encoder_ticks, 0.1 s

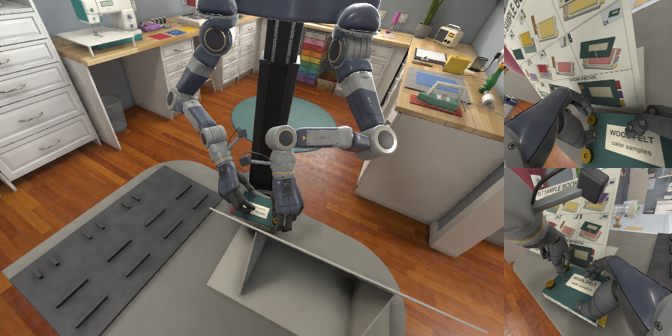R joints 85 30 -121 106 22 -29 57, 442 -26 41, 13 70 -70, 99 -5 13, 48, tips 16 15 124, 24 77 125, 7 80 126, -10 40 66, -21 39 59. L joints 21 52 -86 93 15 -94 88, 498 59 42, 0 0 -100, -93 -38 0, 29, tips 15 -25 124, 23 -69 125, 6 -69 125, -10 -40 66, -21 -39 59. Torso joints 523. Base. Camera 883 -4 597, -73 -5 -69, -14 99 7
3019,2393,675,3259,2300,1722,2698,48,16,15,124,24,77,125,7,80,126,-10,40,66,-21,39,59,2289,2636,1072,3103,2215,976,3044,29,15,-25,124,23,-69,125,6,-69,125,-10,-40,66,-21,-39,59,523,0,0,2048

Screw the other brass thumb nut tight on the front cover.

3016,2388,671,3242,2295,1720,2695,53,7,10,124,24,77,125,5,78,127,-10,41,66,-21,39,59,2284,2637,1076,3094,2217,981,3042,13,15,-32,124,23,-62,125,6,-63,125,-10,-40,66,-21,-39,59,522,0,0,2048
